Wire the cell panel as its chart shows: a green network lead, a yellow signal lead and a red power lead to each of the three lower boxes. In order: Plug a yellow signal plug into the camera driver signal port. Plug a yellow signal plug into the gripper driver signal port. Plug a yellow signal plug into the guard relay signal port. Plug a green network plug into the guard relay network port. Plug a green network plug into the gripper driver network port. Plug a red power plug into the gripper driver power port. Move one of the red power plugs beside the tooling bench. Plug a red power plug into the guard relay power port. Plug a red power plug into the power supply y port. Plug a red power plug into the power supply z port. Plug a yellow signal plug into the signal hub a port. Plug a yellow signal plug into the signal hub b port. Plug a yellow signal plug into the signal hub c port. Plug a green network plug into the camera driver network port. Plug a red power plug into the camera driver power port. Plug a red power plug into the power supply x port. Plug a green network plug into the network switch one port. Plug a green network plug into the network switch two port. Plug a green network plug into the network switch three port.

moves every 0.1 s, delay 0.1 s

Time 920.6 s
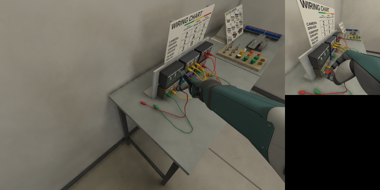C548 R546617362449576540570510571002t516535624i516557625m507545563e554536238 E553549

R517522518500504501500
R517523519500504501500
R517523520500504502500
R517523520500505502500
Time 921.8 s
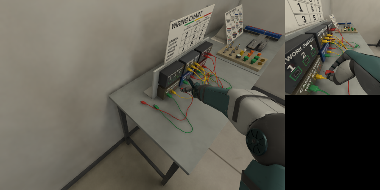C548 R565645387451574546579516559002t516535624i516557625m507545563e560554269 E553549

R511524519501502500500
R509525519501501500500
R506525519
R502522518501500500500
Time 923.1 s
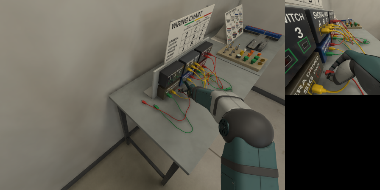C548 R567663402451573548580516558002t516535624i516557625m507545563e562573285 E553549

R498500502497501501500
R498500502497501501500
R498500503498500501500
R498500503498500501500t504535482i508464478
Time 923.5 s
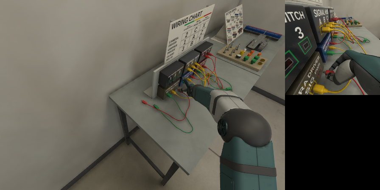C548 R567663403450574545580520556002t516535624i516557625m507545563e562573286 E553549

R497500503498500501500
R497499503498500501500
R497500503
R497500503
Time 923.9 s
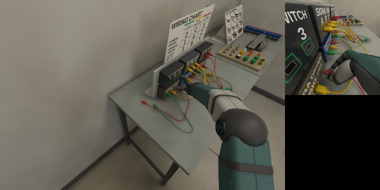C548 R565663404449575543580522556002t515535624i516557625m507545563e562575287 E553549

R498500502
R499499501499500500500
hold
hold
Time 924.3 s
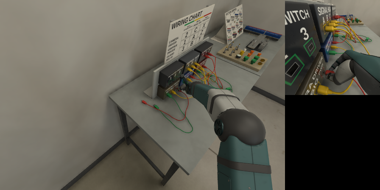C548 R565663405449575542580523556002t515535624i516557625m507545563e562576287 E553549

R500500500
hold
hold
hold
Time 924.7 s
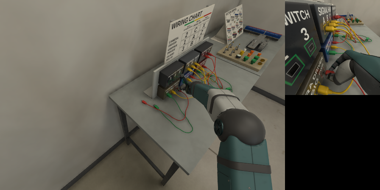C548 R565663405449575542580523556002t515535624i516557625m507545563e562576287 E553549

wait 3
R499500500
hold
hold
R499500501
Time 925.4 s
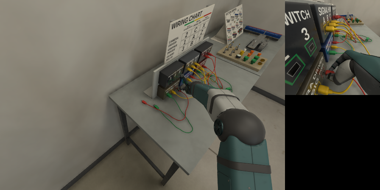C548 R564663405449575542580523556002t515535623i516557625m507545563e561576287 E553549

hold
R499500501
R499500501
R499500502500500500500
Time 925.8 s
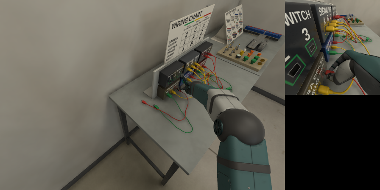C548 R564663405449575542580523556002t515535623i516557625m507545563e561576288 E553549

hold
R498501501
R498501502
R498501502
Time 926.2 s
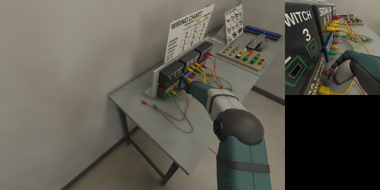C548 R564663406449575542580523556002t514535623i516557625m507545563e561576288 E553549

R500500500
R500501499t508535482
hold
hold
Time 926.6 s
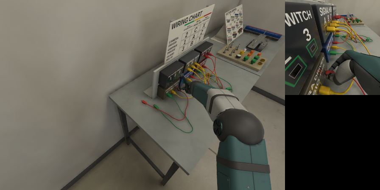C548 R564663406449575542580523556002t514535623i516557625m507545563e561576288 E553549

hold
hold
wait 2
R499500501500501501500
hold
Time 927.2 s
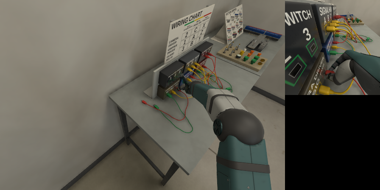C548 R564663406449575542580523556002t515535624i516557625m507545563e561576288 E553549

hold
R498500501500501501500
R498500502
R498500503501501501500
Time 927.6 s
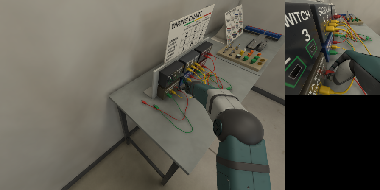C548 R564663406448574543580525554002t514535623i516557625m507545563e561576288 E553549

hold
R497501503500501501500
R497501503500501501500
R496501503500501501500
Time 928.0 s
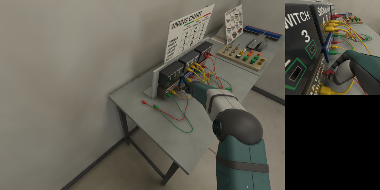C548 R563663406448573544580526554002t513535623i516557625m507545563e561577288 E553549

R496501504500501501500
R496501504501501501500
R495501504501501501500
R496500504
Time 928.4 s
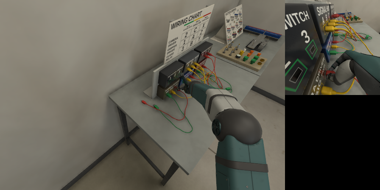C548 R563663407447572545581527553002t513535623i516557625m507545563e561577288 E553549

R497500504500501501500
R496500504
hold
R496500504
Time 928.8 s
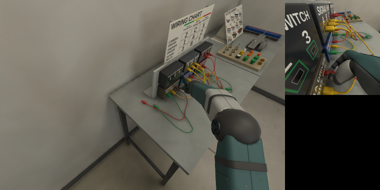C548 R562663407447572545581528552002t513535623i516557625m507545563e560578289 E553549

R496500505t510535482i508464479
R495500505
R494500506
hold
R499501501500500500500t507535482
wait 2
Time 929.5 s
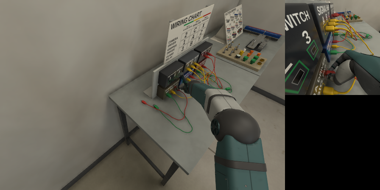C548 R562663407447572545581528552002t513535623i516557625m507545563e560578289 E553549

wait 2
R499501502
hold
R499501501
R500501500500499499500
R500500499
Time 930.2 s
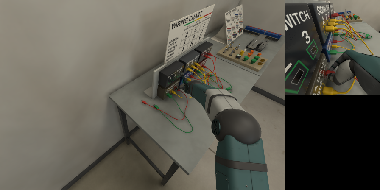C548 R563663407447572545581528551002t513535623i516557625m507545563e561577289 E553549

R501500499
R502500498500499499500
hold
R502500498500499499500
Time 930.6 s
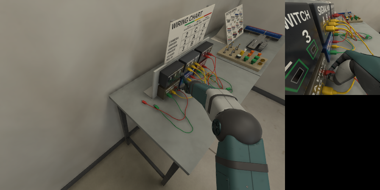C548 R563663406447573544581527553002t514535623i516557625m507545563e561577288 E553549

R503500497
hold
hold
hold
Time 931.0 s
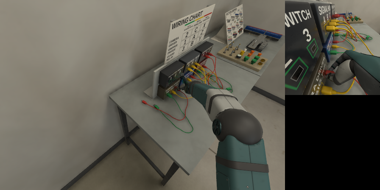C548 R564663406448573544581526553002t515534624i516557625m507545563e561577288 E553549

R502500499
R501499500t503528488i506472485
R501499500t501510497i502490497
Rt500499500i500501500
R500500500t501497500i500503500
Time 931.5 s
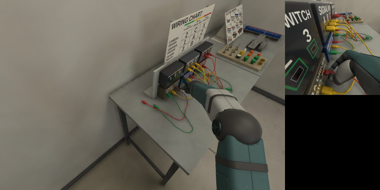C548 R563663406447573544580526553003t514534624i516557625m507545563e561577288 E553549

Rt500496500i499505500
Rt501492500i499510500m500498503
Rm500499504
Rt501496500i500505500m500500505
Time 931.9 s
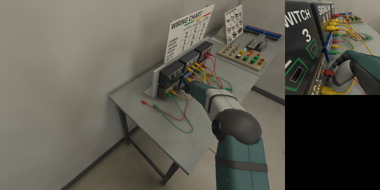C548 R563663406447573544580526553011t515528624i516564626m507545564e561577288 E553549

Rt500500501i500501500m500500504
Rt500501500m500498505
R501499499t500501500m499498504
R504496497m499499503
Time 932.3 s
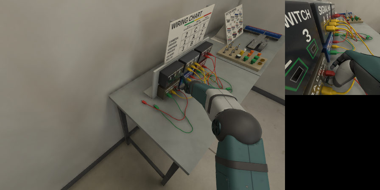C548 R563663407447573544580526553017t515525625i515569626m507543570e561577288 E553549

R508492494500500499500m500500502
R512486489500501499500m500501502
R516481484500501499500
R516478478500501498500
